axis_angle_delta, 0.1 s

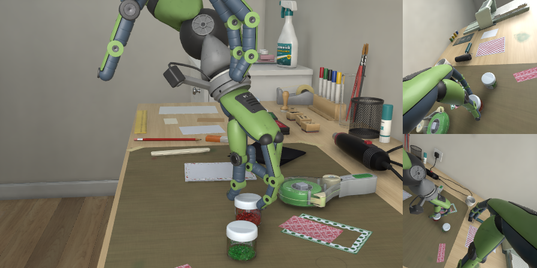R 550 -122 253, 0 0 -100, 100 0 0, 118, tips 15 -28 141, 23 110 144, 6 110 144. L 660 3 53, -2 2 -100, -64 77 3, 24, tips 16 -13 146, 16 -67 143, 7 -36 70. Camera 538 -588 303, 9 96 -25, 100 -9 0

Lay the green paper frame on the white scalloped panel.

right position: 0.0 0.0 0.0; rotation: -0.64 -0.61 0.47 0.1
left position: -1.2 -0.8 -0.2; gripper: 0.9; thumb: -0.1 -0.7 0.1; index: 0.0 0.7 -0.2; middle: 0.0 0.0 -0.3
